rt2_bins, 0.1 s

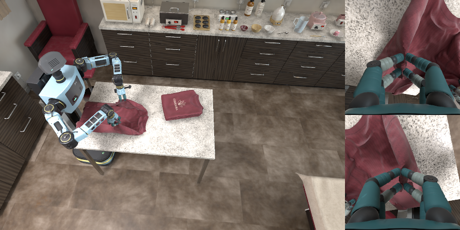R 444 -124 168, -1 18 -98, -43 -89 -15, 0, tips 19 -9 128, 19 4 128, -19 8 129, -19 -8 128. L 430 104 169, 1 -16 -99, 56 -82 14, 0, tips 19 11 129, 19 -4 127, -19 -8 128, -19 8 128. Base. Camera 1016 -896 1540, -9 55 -83, 99 17 1

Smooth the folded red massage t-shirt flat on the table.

0 128 128 128 128 128 128 255 128 128 128 128 128 128 128 128 128 128 128 128 128 128 128 128 128 128 255 128 128 128 128 128 128 128 128 128 128 128 128 128 128 128
